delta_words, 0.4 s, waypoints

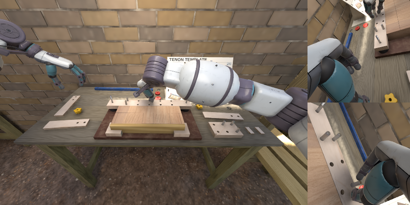R -24 335 495, 22 94 27, -56 -10 82, 11, tips 21 36 153, 23 80 155, 8 54 92. L -444 253 502, 0 100 1, -90 0 -44, 68, tips 21 -14 153, 29 -102 155, 6 -102 155. Camera 428, 0 60 80, 100 0 0

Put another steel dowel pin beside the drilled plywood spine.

R right 3 up 29 near 2 open 1t500500500i500499500m500500501 L right 0 open 1t500501500m500500500
